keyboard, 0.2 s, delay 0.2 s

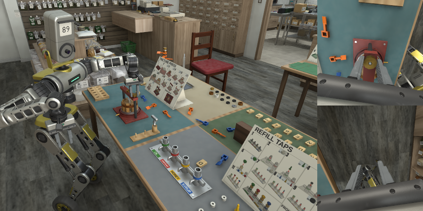R -417 635 818, 0 100 0, -82 0 -58, 38. L -152 630 1301, 0 100 0, -93 0 -38, 31. Base. Camera 817, 0 48 88, 100 0 0

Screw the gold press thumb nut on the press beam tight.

L> z15
